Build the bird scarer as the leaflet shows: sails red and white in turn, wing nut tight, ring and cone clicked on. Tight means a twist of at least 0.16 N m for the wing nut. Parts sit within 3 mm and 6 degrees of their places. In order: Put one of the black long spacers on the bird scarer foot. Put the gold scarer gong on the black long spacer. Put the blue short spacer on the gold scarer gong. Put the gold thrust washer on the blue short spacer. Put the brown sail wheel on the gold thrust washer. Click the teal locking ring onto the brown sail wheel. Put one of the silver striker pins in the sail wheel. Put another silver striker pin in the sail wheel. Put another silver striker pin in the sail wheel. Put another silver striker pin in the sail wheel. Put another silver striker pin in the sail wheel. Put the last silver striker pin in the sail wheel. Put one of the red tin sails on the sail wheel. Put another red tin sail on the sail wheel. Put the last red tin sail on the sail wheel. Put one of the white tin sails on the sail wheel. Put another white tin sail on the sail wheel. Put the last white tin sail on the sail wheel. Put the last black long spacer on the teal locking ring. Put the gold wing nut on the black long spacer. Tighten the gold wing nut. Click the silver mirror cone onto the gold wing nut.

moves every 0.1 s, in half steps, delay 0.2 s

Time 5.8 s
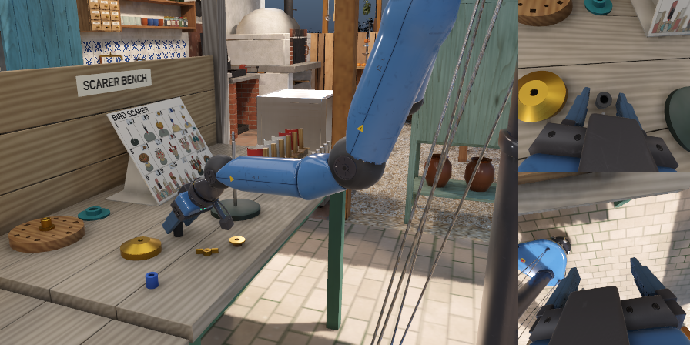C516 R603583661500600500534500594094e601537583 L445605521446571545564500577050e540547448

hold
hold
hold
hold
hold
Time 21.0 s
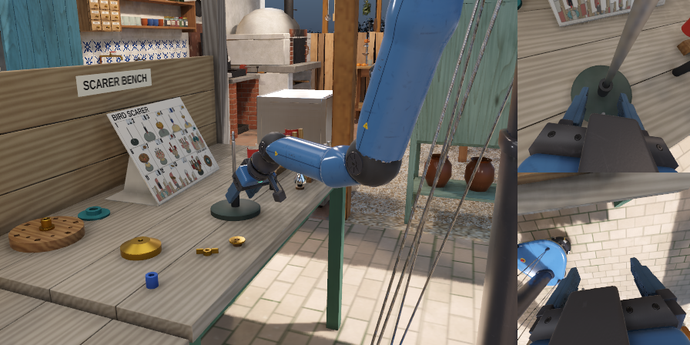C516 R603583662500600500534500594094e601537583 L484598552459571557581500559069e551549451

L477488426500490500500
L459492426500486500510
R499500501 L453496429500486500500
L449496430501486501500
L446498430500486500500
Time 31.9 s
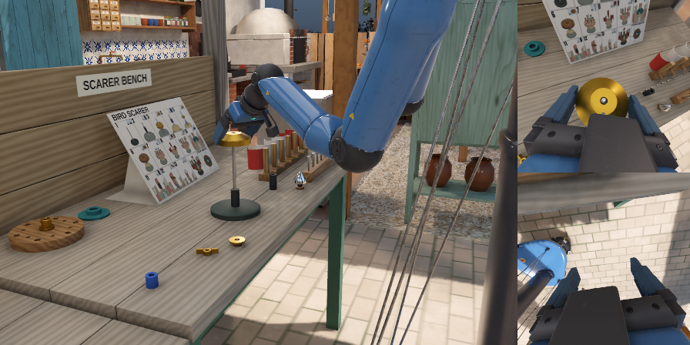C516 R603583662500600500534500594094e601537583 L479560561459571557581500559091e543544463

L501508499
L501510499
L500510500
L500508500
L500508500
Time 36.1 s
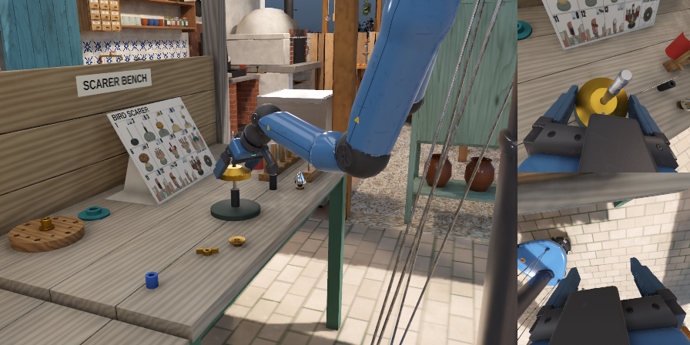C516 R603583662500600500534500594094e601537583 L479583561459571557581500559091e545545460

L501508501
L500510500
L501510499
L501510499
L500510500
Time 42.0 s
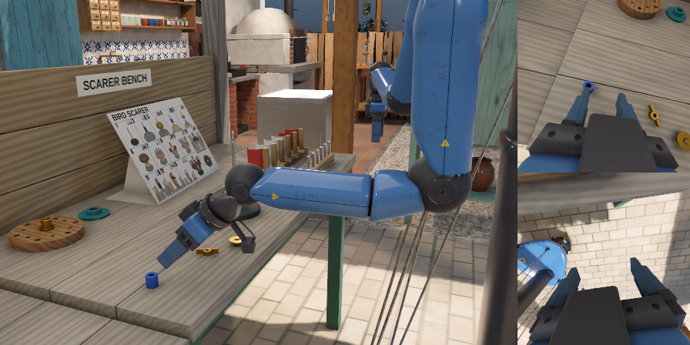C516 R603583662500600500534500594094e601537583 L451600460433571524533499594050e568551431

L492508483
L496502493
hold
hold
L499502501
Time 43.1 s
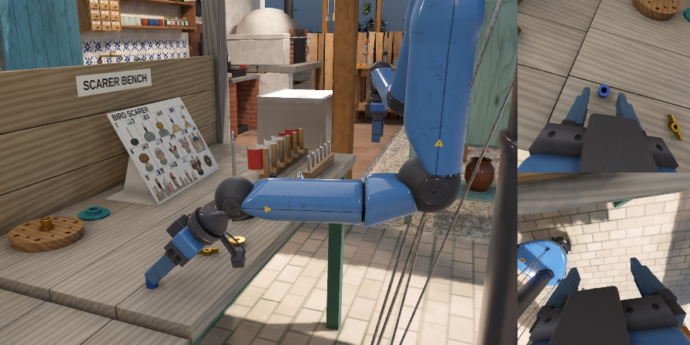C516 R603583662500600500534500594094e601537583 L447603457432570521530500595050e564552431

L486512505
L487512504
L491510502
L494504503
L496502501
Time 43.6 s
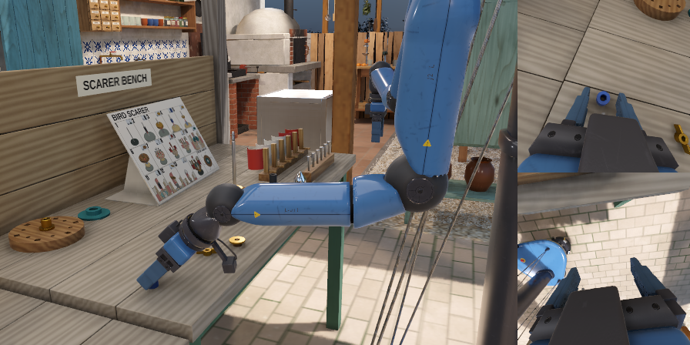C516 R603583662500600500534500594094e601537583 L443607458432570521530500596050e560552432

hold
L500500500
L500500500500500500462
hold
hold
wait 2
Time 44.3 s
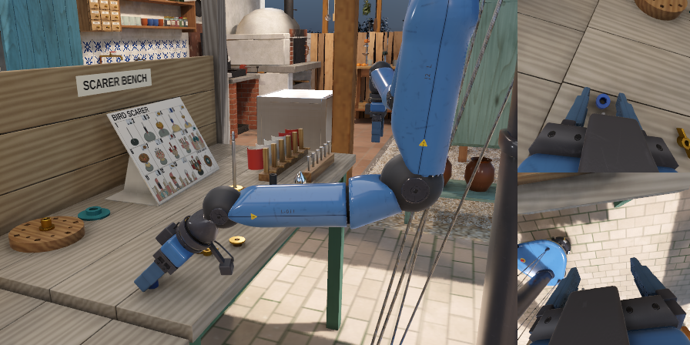C516 R603583662500600500534500594094e601537583 L442608458432570521530500595050e559552432

hold
hold
hold
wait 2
L501484501
L501468504
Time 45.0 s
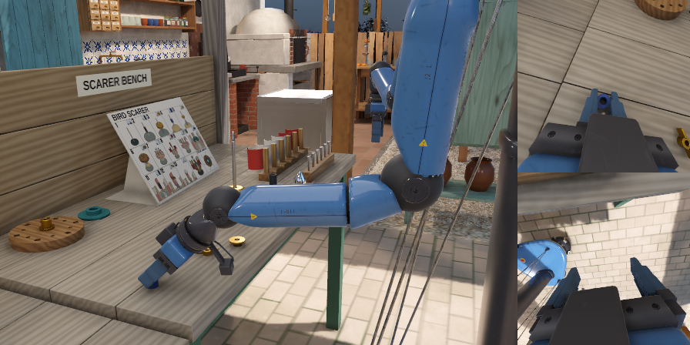C516 R603583662500600500534500594094e601537583 L442608458432570521530500595023e559552432

L501454504
L501442507
L502430514
L508424523
L516426537500504500500
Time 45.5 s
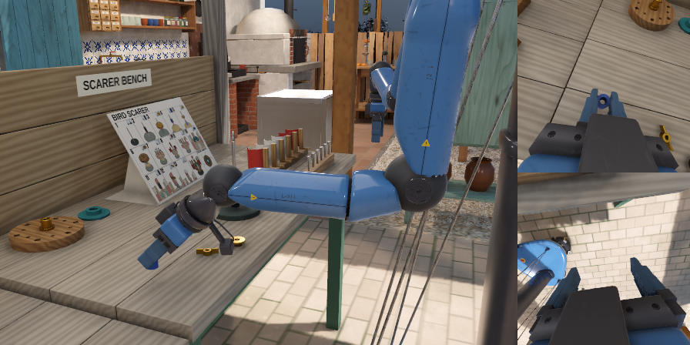C516 R603583662500600500534500594094e601537583 L442594461432570521530500595023e561552432

L521430552501510499500
L525440562501514499500
L526448569500516500500
L526452572500516500500
L524456573500516500500
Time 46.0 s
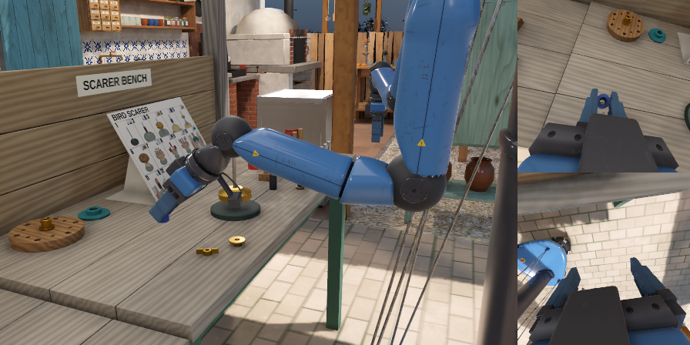C516 R603583662500600500534500594094e601537583 L448576475435571527538500592023e560552433

L523458572500516500500
L523456572500516500500
L525454575501516499500
L530454576501516499500
L531456575500516500500
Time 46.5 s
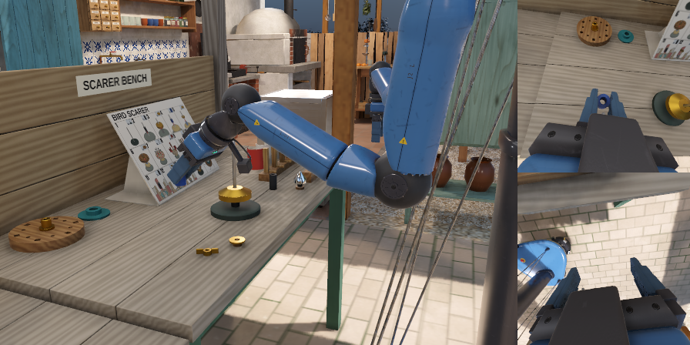C516 R603583662500600500534500594094e601537583 L455563496439571536552500586023e554551437

L530456573500516500500
L527456573500516500500
L525458575501516499500
L528460575501516499500
L530460573500518500500
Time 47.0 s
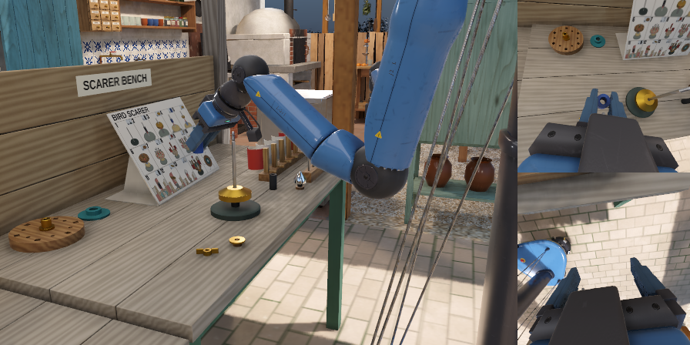C516 R603583662500600500534500594094e601537583 L462551517446571545564500577023e547549445

L532468576500518500500
L535478579500514500500
L534484581500512500500
L532490579500514500500
L532500579501514499500
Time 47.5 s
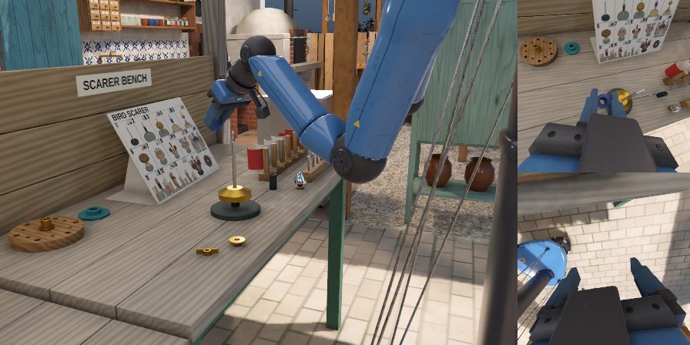C516 R603583662500600500534500594094e601537583 L471543539453571552574500567023e542545457

L531508578501514499500
L526512563501510501500
L519516547501506501500
L512516527
L505512512
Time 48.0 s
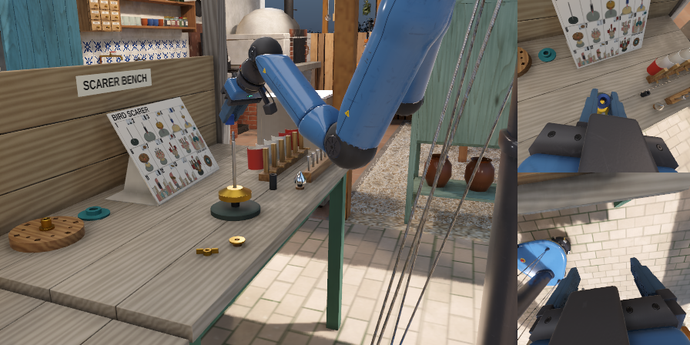C516 R603583662500600500534500594094e601537583 L478546558458571557581500559023e541542466

L503508506
L501504504
hold
hold
hold
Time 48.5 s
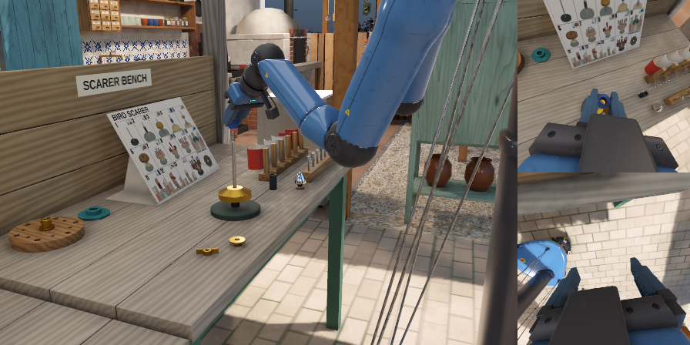C516 R603583662500600500534500594094e601537583 L479548561458571557581500559023e541542466

L500502500
L501504501
L501508501
L501510501
L500510500
L500508500
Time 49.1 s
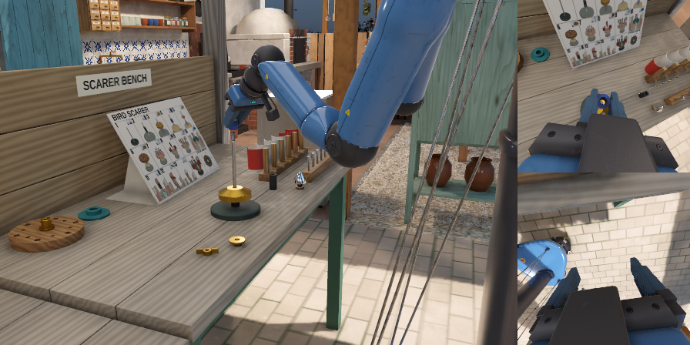C516 R603583662500600500534500594094e601537583 L479550561458571557581500559023e542542466

L500510500
L501510499
L501510499
L501510499
L500512500
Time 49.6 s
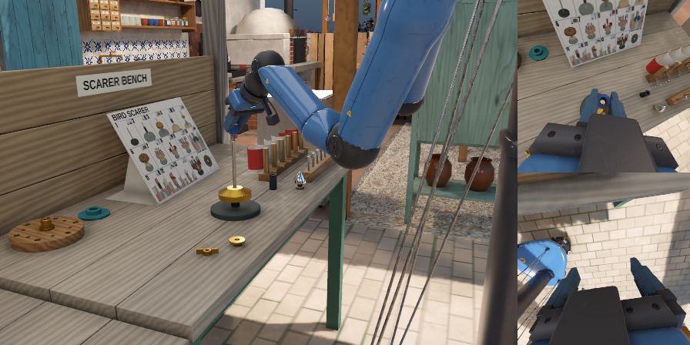C516 R603583662500600500534500594094e601537583 L479552561458571557581500559023e542543465

L500512500
L500510500
L500510500
L500510500
L500510500
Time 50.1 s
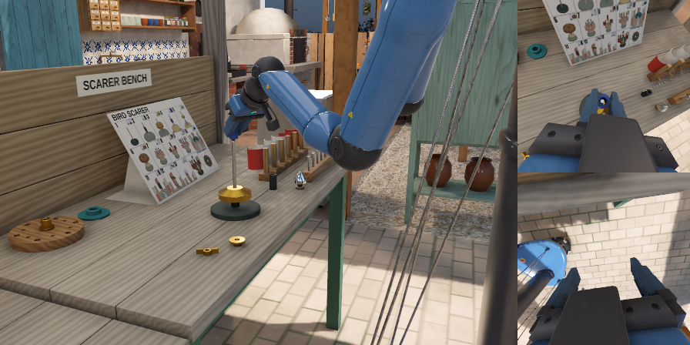C516 R603583662500600500534500594094e601537583 L479556561458571557581500559023e543543464

L500510500
L500510500
L501512499
L500500500500500500500
hold
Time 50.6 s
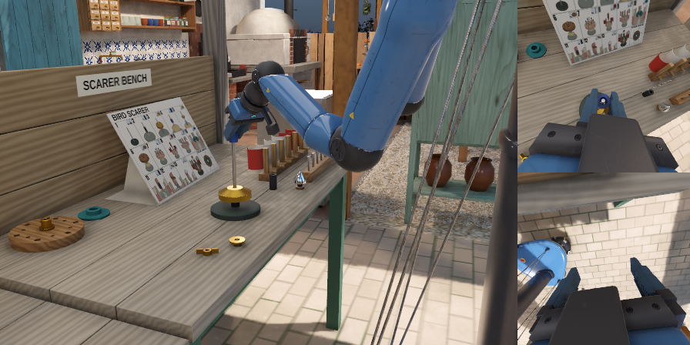C516 R603583661500600500534500594094e601537583 L479558561458570557581500559023e543544463

hold
hold
hold
hold
hold
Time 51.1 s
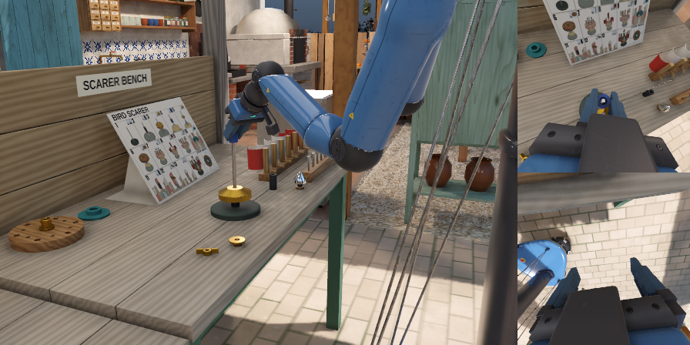C516 R603583662500600500534500594094e601537583 L479558561458570557581500559023e543544463

L503500500499502499500
L503502500
L500506500
L500508500
L500508500
L500510500
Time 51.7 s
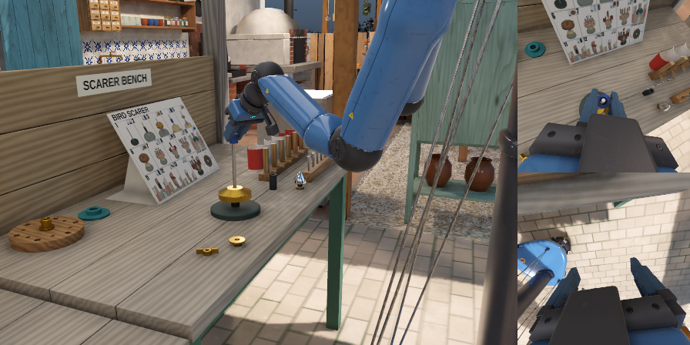C516 R603583662500600500534500594094e601537583 L479559561459571557581500558023e543544463

L500512500
L500512500
L500512500
L500510500
L500510500
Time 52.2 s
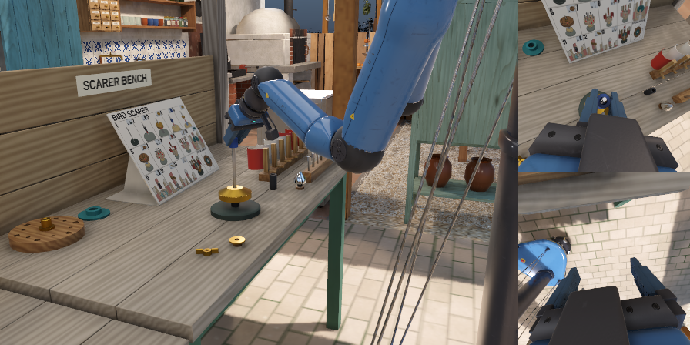C516 R603583662500600500534500594094e601537583 L479562561459571557581500558023e543544463

L499510501
L500510503
L500510503
L500510503
L498510504
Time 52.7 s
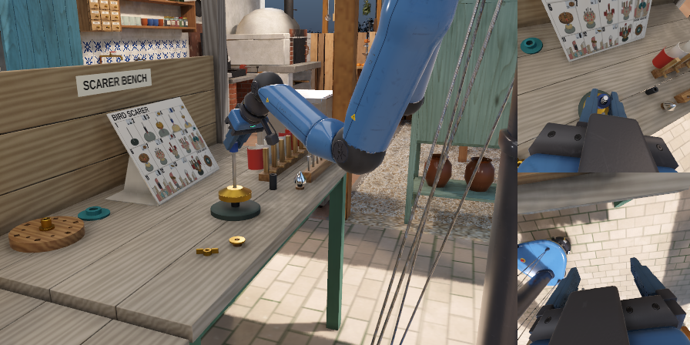C516 R603583661500600500534500594094e601537583 L479565561459571557581500558023e544544462

L498510504
L500510503
L499512501
L499512501
L499512501
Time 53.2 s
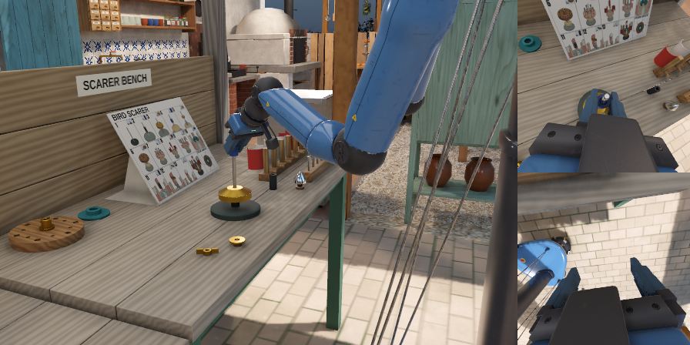C516 R603583661500600500534500594094e601537583 L479568561459571557581500558023e544545462

L499512501
L500512500
L500512500
L500512500
L500510500
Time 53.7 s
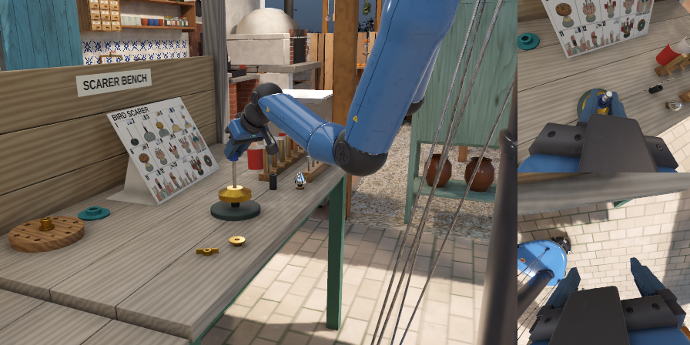C516 R603583662500600500534500594094e601537583 L479571561459571557581500558023e544545461

L500510500
L501510499
L503510500
L501510501
L500510500
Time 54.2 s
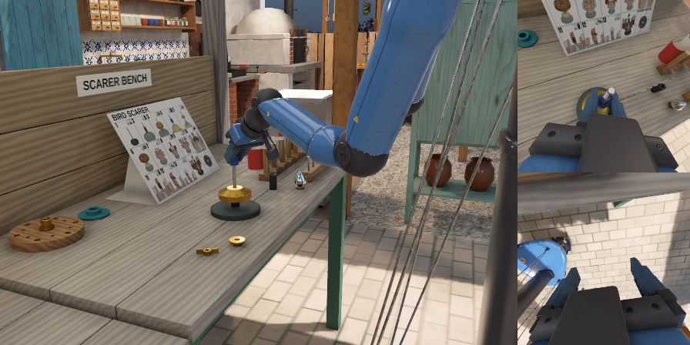C516 R603583662500600500534500594094e601537583 L479574561459571557581500558023e545545460

L503510500
L503510500
L501510501
L501510501
L501510501
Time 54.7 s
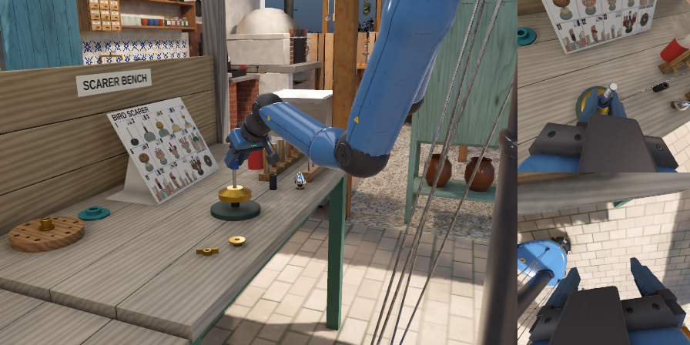C516 R603583662500600500534500594094e601537583 L479577561459571557581500558023e545545460

L501512501
L500512500
L500510500
L500510500
L501510499
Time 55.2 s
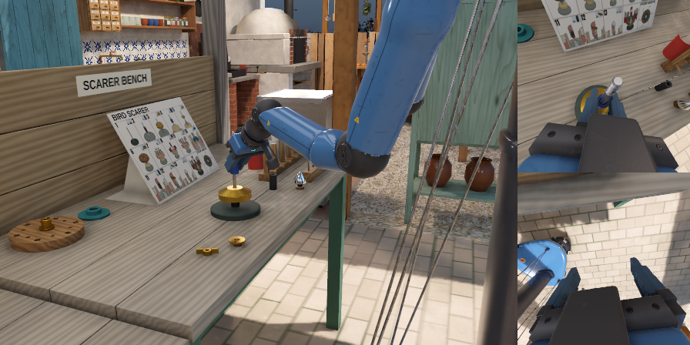C516 R603583662500600500534500594094e601537583 L479580561459571557581500558023e545545460

L501512499
L501512501
L501510501
L501510501
L501512501
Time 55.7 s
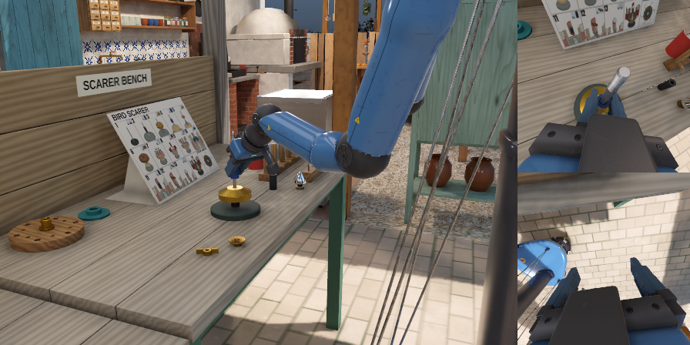C516 R603583662500600500534500594094e601537583 L479583561459571557581500558023e545546460

L501510501
L501510501
L501512501
L501512501
L501510501
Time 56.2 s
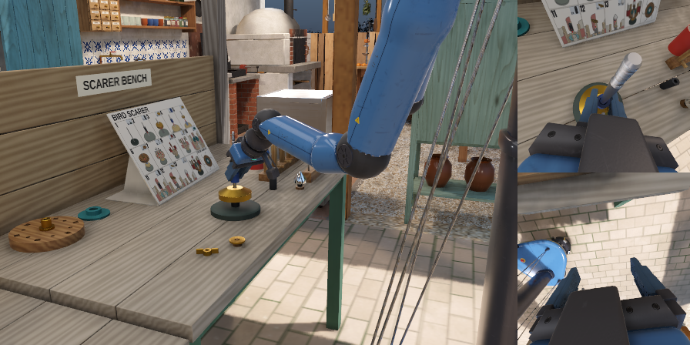C516 R603583661500600500534500594094e601537583 L479586561459571557581500558023e545546459

L501510501
L503508500
L503506500
L501506501
L501506501
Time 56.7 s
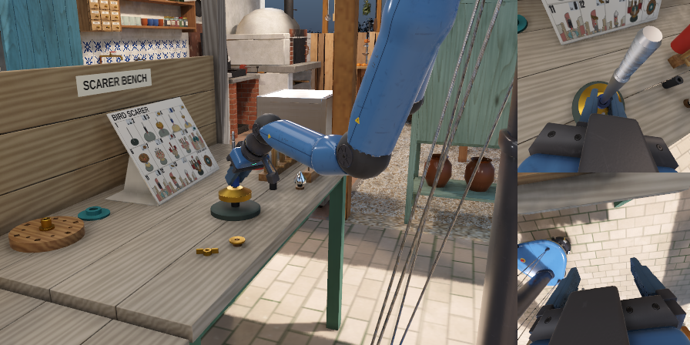C516 R603583662500600500534500594094e601537583 L479589561459571557581500558023e546546459

hold
L501502501
hold
hold
L500500500
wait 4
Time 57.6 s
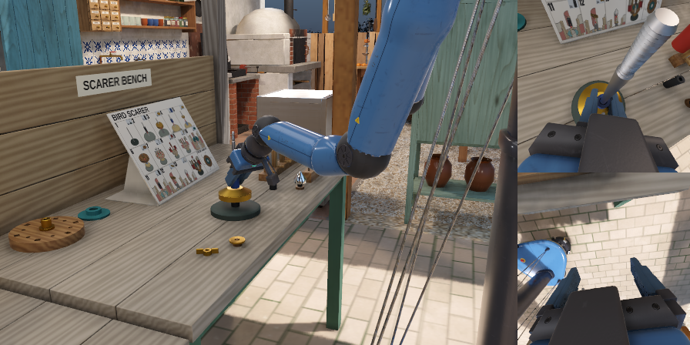C516 R603583662500600500534500594094e601537583 L479590561459571557581500558023e545546459

hold
hold
hold
L500500500500500500519
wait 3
L501498499500500500508
L506498492
L513500482500500500508
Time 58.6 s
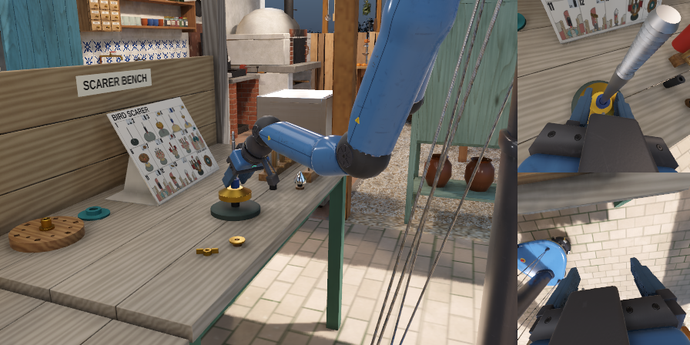C516 R603583662500600500534500594094e601537583 L479590561459571557581500558050e546546459

L522498471
L530494462
L535496449
L538500441
L532504435500498500500
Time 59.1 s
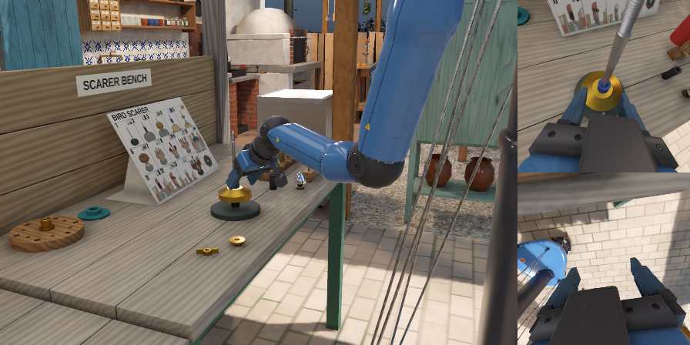C516 R603583662500600500534500594094e601537583 L486589552459571557581500558058e552549450

L521506431
L508512430500494500500
L499516428500490500500
L494520426500490500500
L493524428500492500500
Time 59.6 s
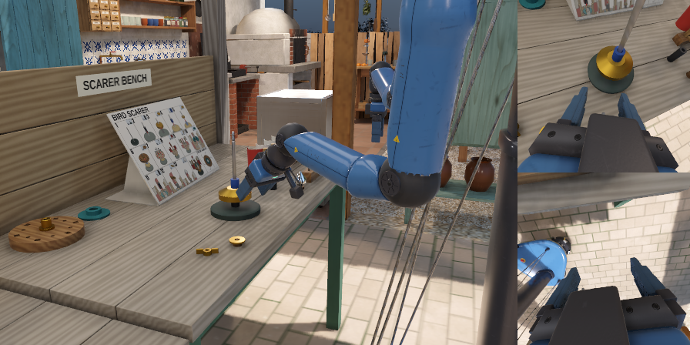C516 R603583662500600500534500594094e601537583 L491591533456571555579500562058e561552434

L493524430500492500500
L493524433500490500500
L491526432500490500500
L491528432500492500500
L491522440500492500500
